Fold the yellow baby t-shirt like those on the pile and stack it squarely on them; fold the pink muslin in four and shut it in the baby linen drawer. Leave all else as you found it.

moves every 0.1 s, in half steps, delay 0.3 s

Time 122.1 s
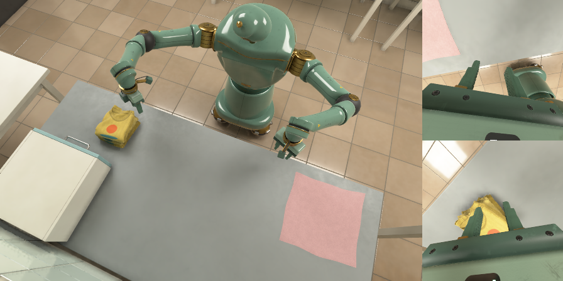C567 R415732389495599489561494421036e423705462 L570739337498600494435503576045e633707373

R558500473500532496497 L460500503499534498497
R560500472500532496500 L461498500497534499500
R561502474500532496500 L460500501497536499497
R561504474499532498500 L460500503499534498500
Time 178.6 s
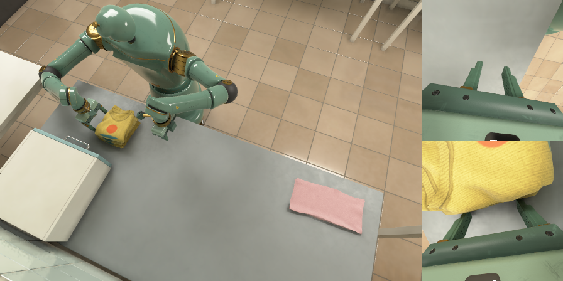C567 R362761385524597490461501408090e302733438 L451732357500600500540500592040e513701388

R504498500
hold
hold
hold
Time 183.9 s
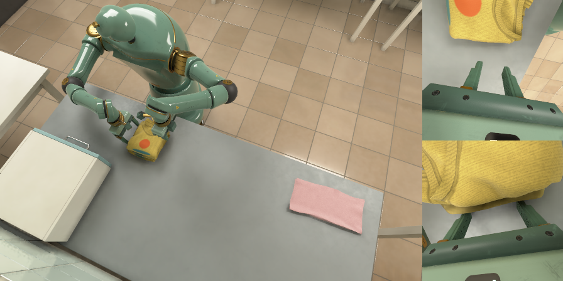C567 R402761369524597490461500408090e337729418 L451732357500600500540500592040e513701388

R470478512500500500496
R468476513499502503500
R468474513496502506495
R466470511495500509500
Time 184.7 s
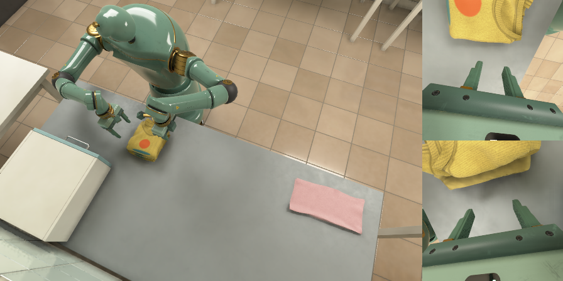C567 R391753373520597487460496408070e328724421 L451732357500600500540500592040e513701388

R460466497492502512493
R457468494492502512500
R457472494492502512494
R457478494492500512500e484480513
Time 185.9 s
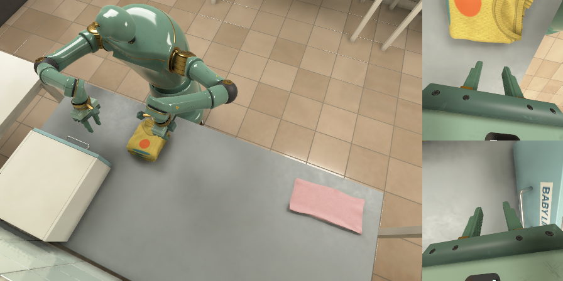C567 R364739368495595469462469413035e315710429 L451732357500600500540500592040e513701388

R463498482492500507497
R467498483494500507500
R470500484496502506500
R475498486496502506500
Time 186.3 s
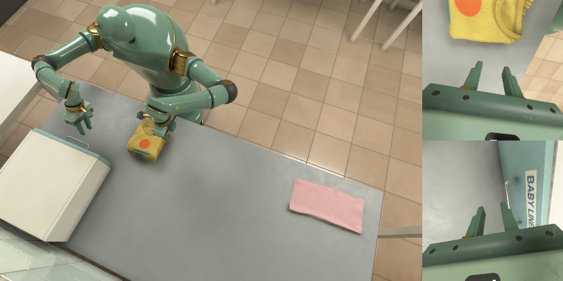C567 R355739364489593464463463415028e312709431 L451732357500600500540500592040e513701388

R480498488
R489498494497500503500
R497500499498500501503
R501498502
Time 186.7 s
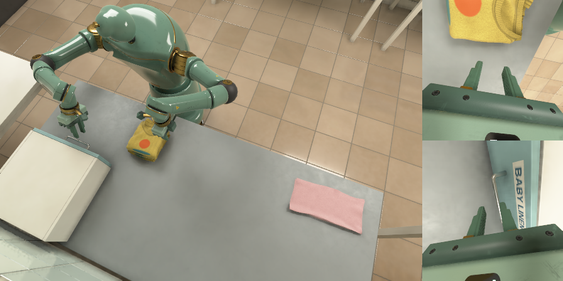C567 R349739360485591462464459416029e310709433 L451732357500600500540500592040e513701388

R501498502500500500495
hold
hold
R500502500
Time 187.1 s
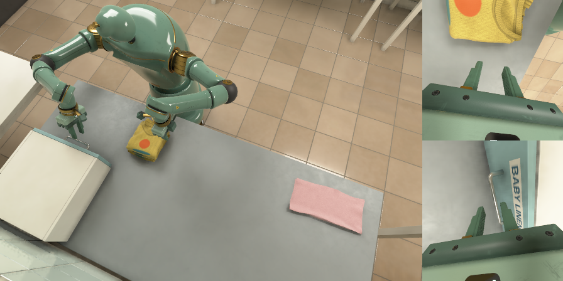C567 R348739360484591461464458417032e310709433 L451732357500600500540500592040e513701388

R499506496500500500497
R497512493
R496514491
R496516489
R496518491
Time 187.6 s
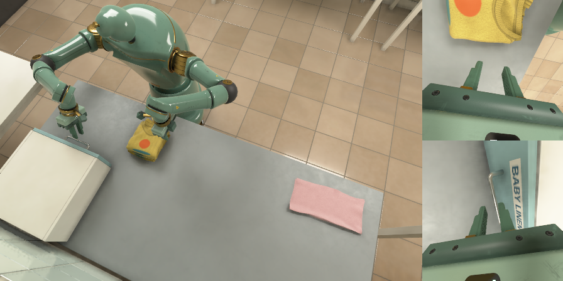C567 R347740359484591461464458417024e310710433 L451732357500600500540500592040e513701388

R496522491
R496520491500500500503
R497518493
R498518494500500500496
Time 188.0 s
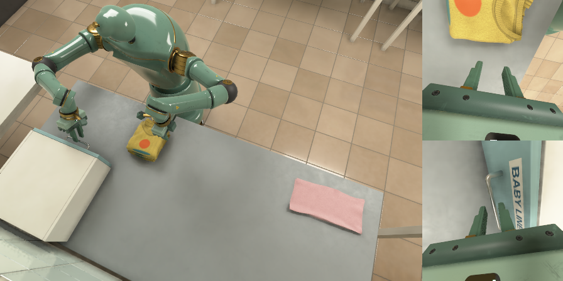C567 R347744357484591461464458417024e311712432 L451732357500600500540500592040e513701388

R499516496
R499510496
R499504498
hold
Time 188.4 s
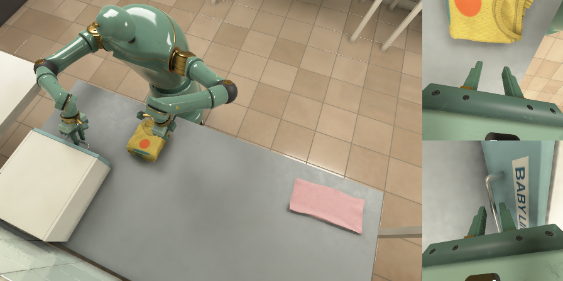C567 R346748355484591461464458416023e311715431 L451732357500600500540500592040e513701388

hold
R501498502500500500478
hold
hold
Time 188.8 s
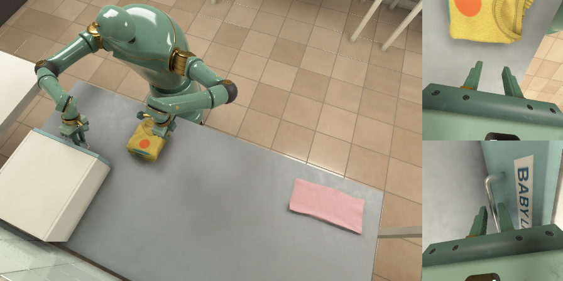C567 R345750354484591461464458416023e311716431 L451732357500600500540500592040e513701388

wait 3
R503500507
R504500511
R507500517
R508500520
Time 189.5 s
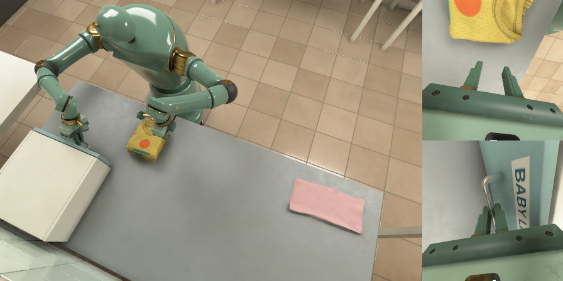C567 R345749354484591461464458416010e311716431 L451732357500600500540500592040e513701388

R510500524
R510500524
R508500527
R508500527
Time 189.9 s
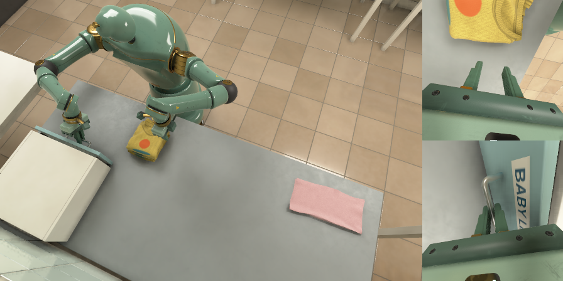C567 R346749357484591461465458417010e310716432 L451732357500600500540500592040e513701388

R508500527
R508500527
R508500525
R507500523
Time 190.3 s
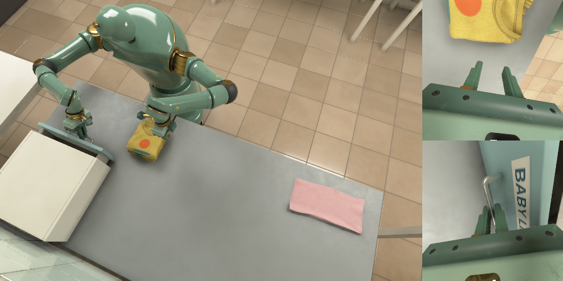C567 R348750361484591461465457417010e308716433 L451732357500600500540500592040e513701388

R506500519
R504500516
hold
hold
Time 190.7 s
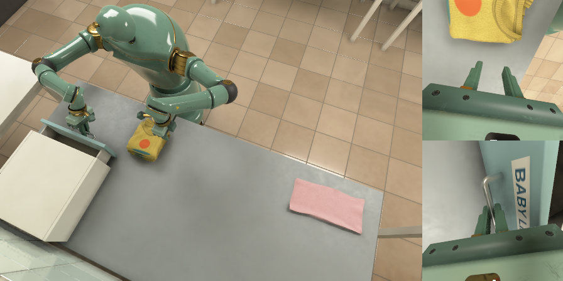C567 R350750365484590460465457417010e307715434 L451732357500600500540500592040e513701388

hold
R503500512
R505500517
R507500523
R508500527
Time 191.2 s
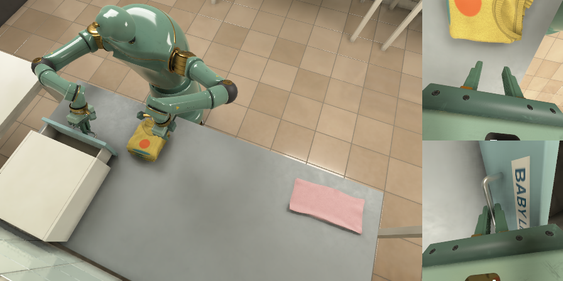C567 R351750367484590460465457417010e307715434 L451732357500600500540500592040e513701388

R510500530
R511500532
R511500534
R513500538
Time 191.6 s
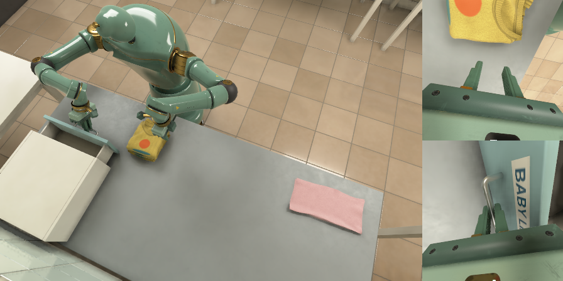C567 R353750370484590460465457417010e306715435 L451732357500600500540500592040e513701388

R516500539
R516500539
R516500541
R516500541
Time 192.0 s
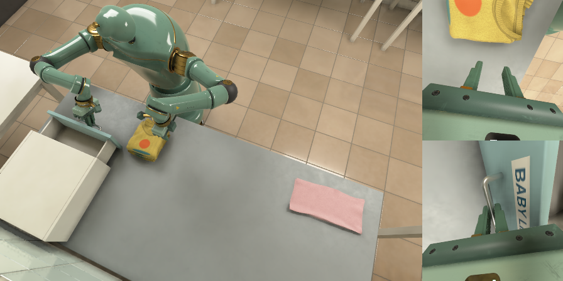C567 R355750376484590460465457417010e305715436 L451732357500600500540500592040e513701388

R516500541
R516500539
R516500539
R515500537
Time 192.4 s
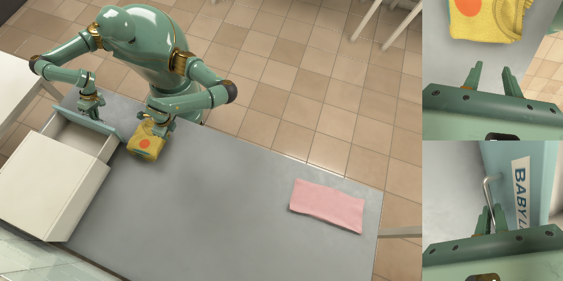C567 R359750384484590460464457417010e304714437 L451732357500600500540500592040e513701388

R514500535
R513500533
R512500530
R510500526
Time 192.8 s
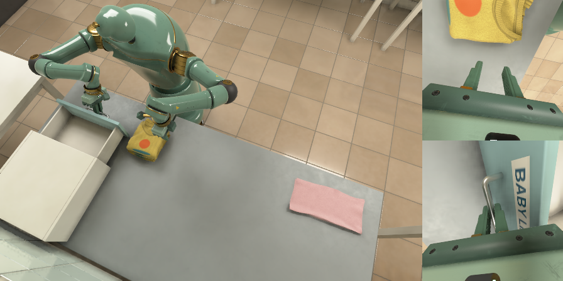C567 R362750391484590460464457417010e304713437 L451732357500600500540500592040e513701388

R509500522
R507500519
R505500513
hold
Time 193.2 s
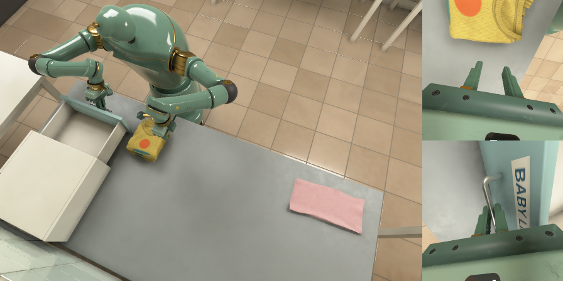C567 R364750397484590460464457417010e305712436 L451732357500600500540500592040e513701388

hold
hold
R504500511
R507500519
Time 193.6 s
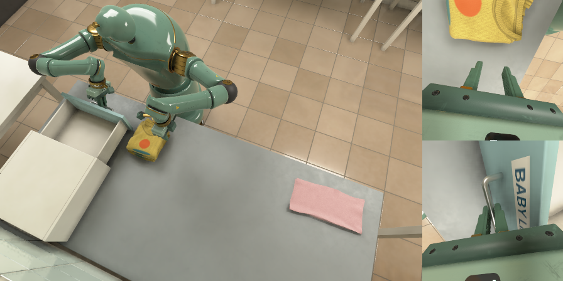C567 R365750399484590460464457417010e305712436 L451732357500600500540500592040e513701388

R508500520
R507500519
R505500513
hold
hold
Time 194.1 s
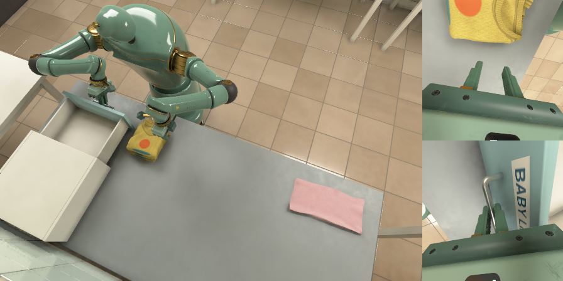C567 R366750401484590460464457417010e305712436 L451732357500600500540500592040e513701388

R503500512
R507500519
R509500522
R508500520
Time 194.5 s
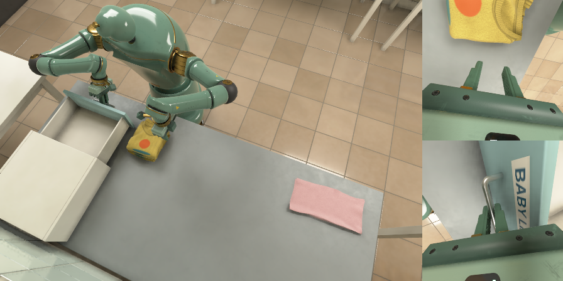C567 R367750402484590460464457417010e306712436 L451732357500600500540500592040e513701388

hold
hold
R500500504
hold
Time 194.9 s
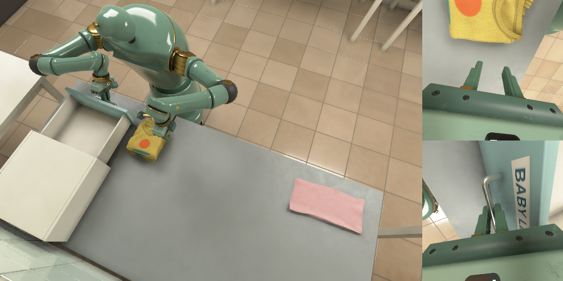C567 R369750406484590460464457417010e307711435 L451732357500600500540500592040e513701388

R500500504500500500514
R500500504500500500512
hold
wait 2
R502492506
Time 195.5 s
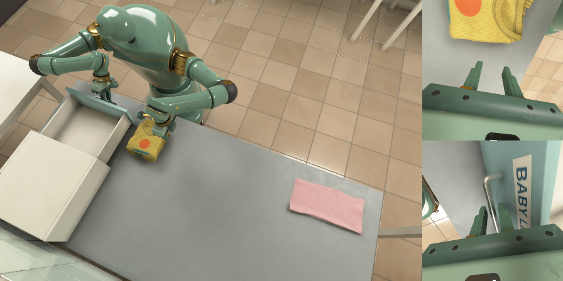C567 R369750407484590460464457417022e307711435 L451732357500600500540500592040e513701388

R504486509
R505480513
R505478513
R507474512 L493496503498496501500
R505470513503500501504 L484494504496492501500
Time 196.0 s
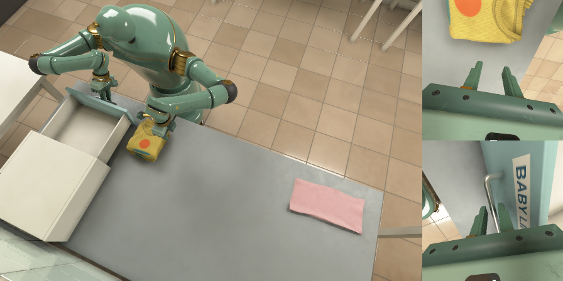C567 R369748407484590460464457417022e307710435 L451732357500600500540500592040e513701388

R504466509503498501500 L479492506497488503500
R502462506504496500503 L477490507497486503500
R499454503509492501500 L473490508495484504500
R496446500513486499506 L470490510494484502500
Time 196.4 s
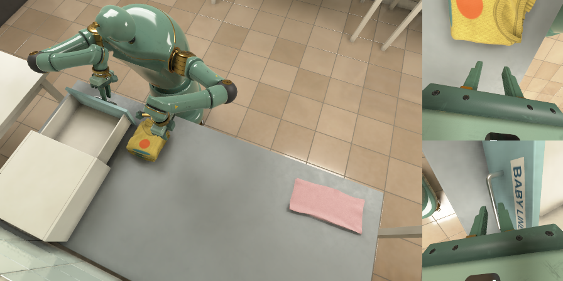C567 R370743410484591461464458417022e308706435 L449731357499600499537502593040e513700388

R494440496513484501500 L468488511493482505500
R493440494513482501504 L466488511493480505500
R495448493515482500500 L467488513493478505500
R493462492515480500500 L463488515493476505500
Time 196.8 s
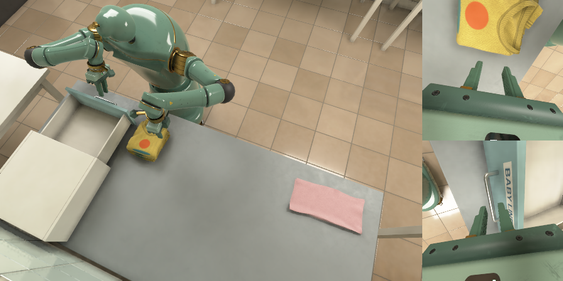C567 R370733411487593466470463412026e308700437 L444730358497600495526505596040e510698387

R494478490513474501500 L461488516494476507500
R496488489509468501500 L462488517492476507500
R495494487507464502500 L464490517491474506500
R493496488507464502503 L464490517493472505500e476488493
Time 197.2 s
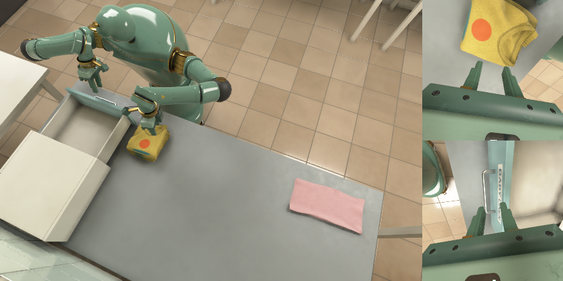C567 R368722409491597476485475404030e308693441 L435727361495599489508511599040e505693386

R491496484507464502500 L464492517498470505500e471486492
R493496481507462502500 L464492518502468506500e468480495
R492494480506462500500 L465492520504464505500e466480496
R491494478508464499500 L466492522504464505500e465486494
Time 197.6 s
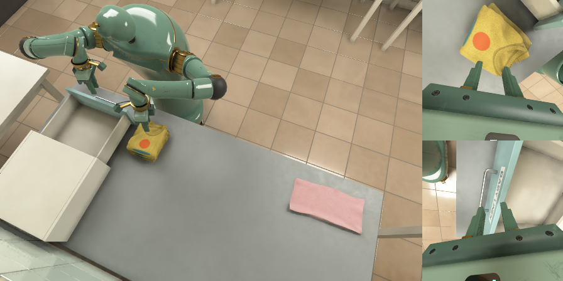C567 R367721406495598480508480402033e308693442 L428725364493598483490516598040e502690386

R489496477507464502500 L467492524504466505500e465488494
R490496474507464502503 L470492527504466505500e468488495
R490496474507464502500 L471494531505466502500e474484500
R490498474506466500500 L473496530505466502500e474486500
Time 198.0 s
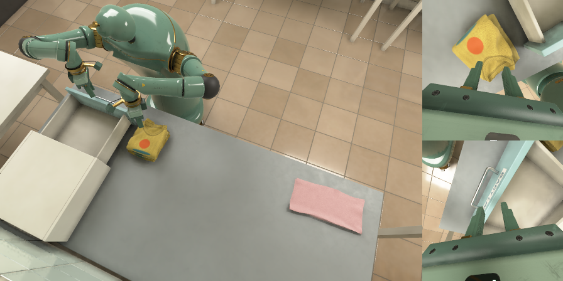C567 R365720401500599486538487408033e308692443 L419724369494599484462513592040e493685384

R489498472506466500500 L475494529504466505500e474490500
R488498470505468502500 L476494531504468505500e476492499
R489498472505468502500 L478496532503468503500e475488501
R490498474504470500505 L480496532503470503500e479490502
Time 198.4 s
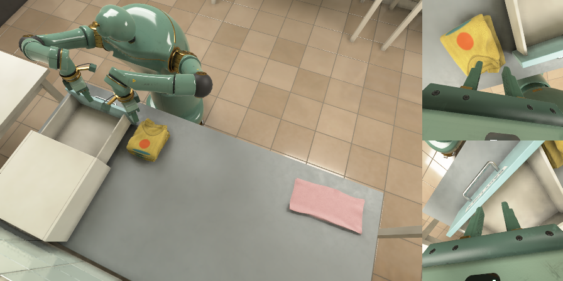C567 R363720396502600492558492419036e309691442 L414723374496599486442509581040e488683384

R489498472504472500500 L482496531504472505500e482496498
R489498472504474500500 L485496527504474505500e484498498
R490498474504476500500 L487498527503476503500e486494501
R490500476504476500500 L487498527503478503500e487496501
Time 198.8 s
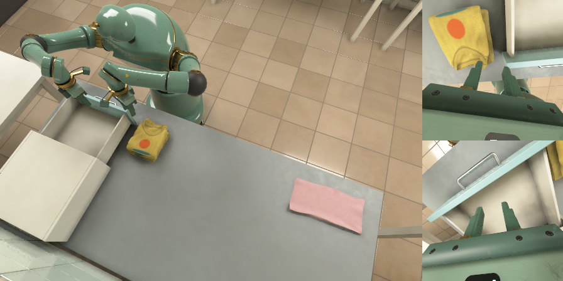C567 R360720389503600497576496435038e312689441 L409722381496599487424506565040e483680384

R491500478503478501500 L490498523503480501500e487498499
R492498480503482501500 L493498520503482501500e491498499
R493498483503486501503 L492498518503484501500e493494503
R495498487503488501500 L493498516501486502500
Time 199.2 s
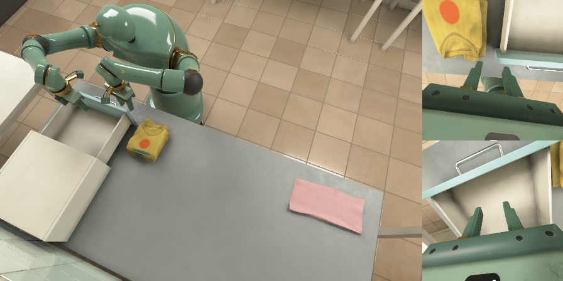C567 R357720383503600503588498452041e318687438 L405722387496599489413502548040e479679384

R497498493501492502500 L497498510501492502500
R499498498500498500496
hold
hold
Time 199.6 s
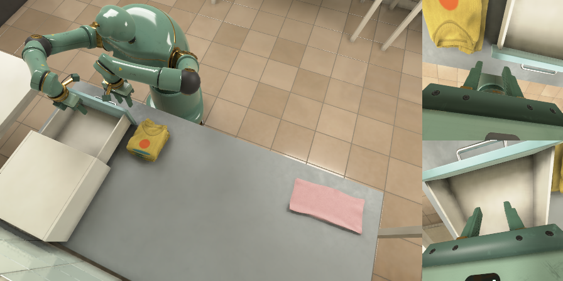C567 R356720380502600505592500460044e321686437 L404722390496599490408501539040e478678385

hold
hold
hold
B500504500
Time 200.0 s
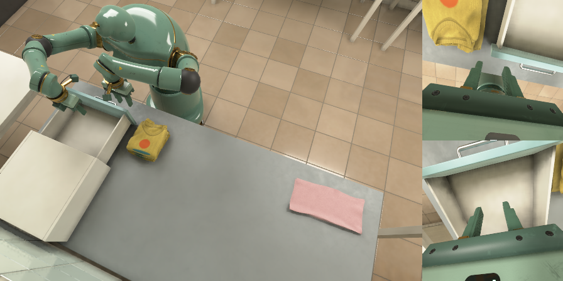C567 R356719379502600505592500461040e321686436 L404722390496599490408500538040e478678385

B500509500
B500514500
B500518500
B500522500
B500527500
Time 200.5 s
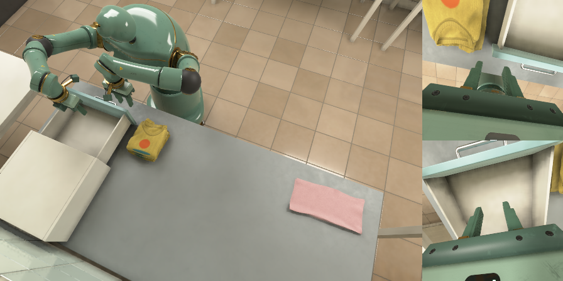C567 R357719379502600505592500461040e323686436 L405722390496599490408500538040e479678384

B499532500
B499536500
B500540501
B500544500
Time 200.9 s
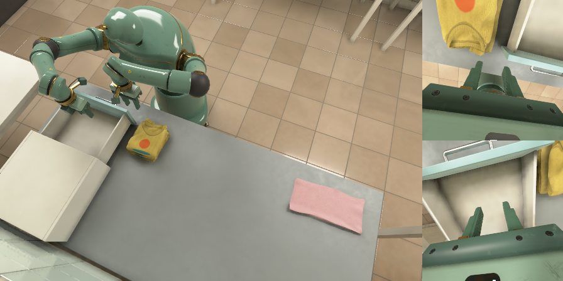C567 R366719375502600505592500461040e331686432 L414722386496599490408500538040e488678381

B499547500
B499551500
B500555501
B500559501
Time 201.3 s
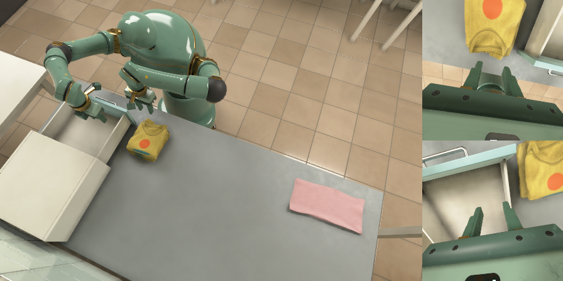C567 R382719368502600505592500461040e347686426 L430722379496599490408500538040e504678374

B499561500
B499563500
B499566500
B499568501
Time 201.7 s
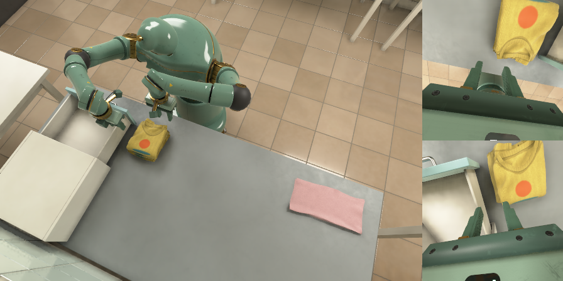C567 R403720359502600505592500461040e369686416 L451722370496599490407500538040e525678365

B499571501
B499572500
B500573500
B500574501
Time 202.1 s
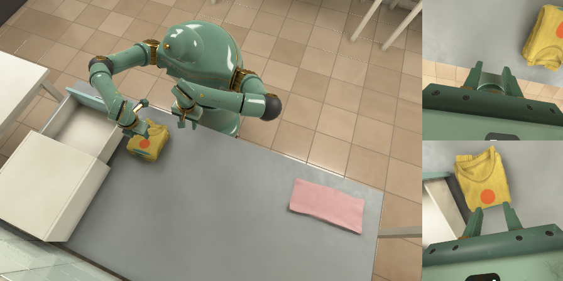C567 R429719349502600505592500462040e395686406 L477722360496599490407500538040e551678355

B499574501
B499576500
B499575500
B499576500
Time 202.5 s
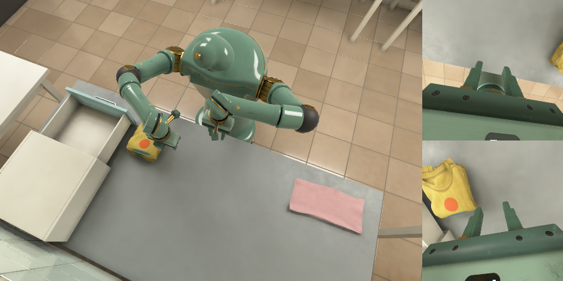C567 R458719337502600505592500462040e423686394 L506722348496599490407500538040e580678343

B499575501
B499574501
B499573501
B500572500
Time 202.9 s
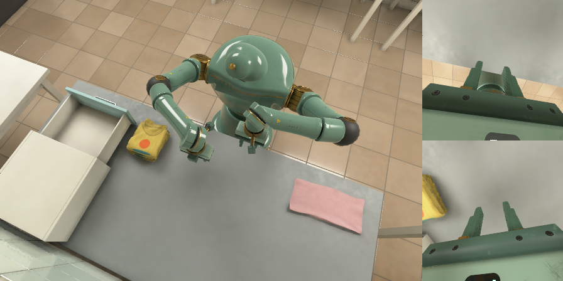C567 R488719324502600505592500462040e454686381 L536722336496599490407500538040e610678331

B500570500
B499569500
B499566501
B499564501
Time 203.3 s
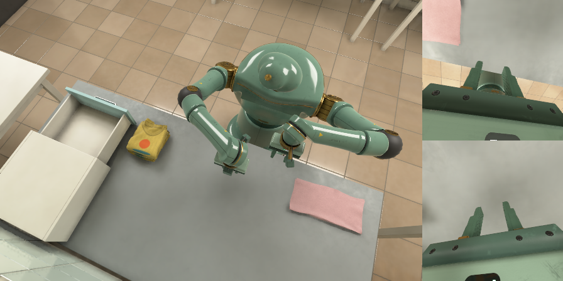C567 R518719312502600505592500462040e483686369 L566722324496599490407500537040e640678319

B499561500
B500558500
B500555500
B499551501
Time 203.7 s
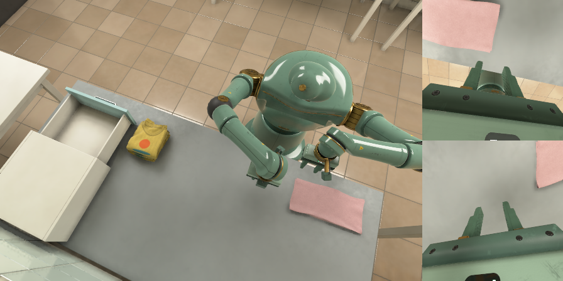C567 R545719302502600505593500462040e509686358 L592722313496599490407500537040e666678308

B499548500
B500544500
B500541500
B499536501
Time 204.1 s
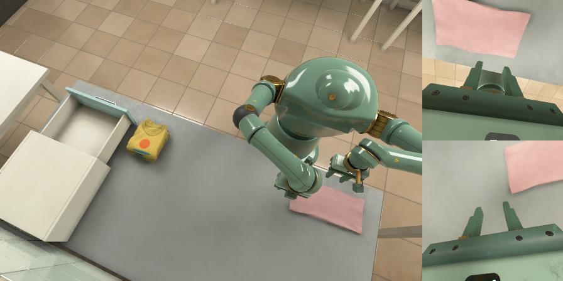C567 R567720292502600505593500462040e531686349 L614722304496599490407500537040e689678299

B499532501
B500528500
B500523500
B500518500
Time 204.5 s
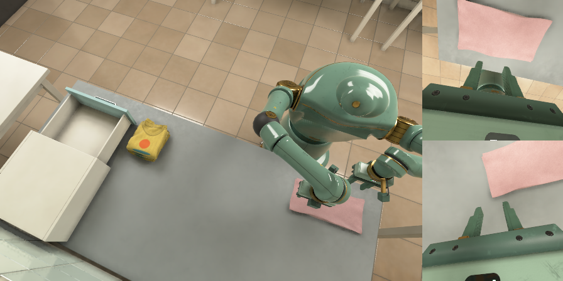C567 R583720286502600505593500462040e548686343 L631722297496599490407500537040e705678293

B500514500
B500509500
B500504500
hold
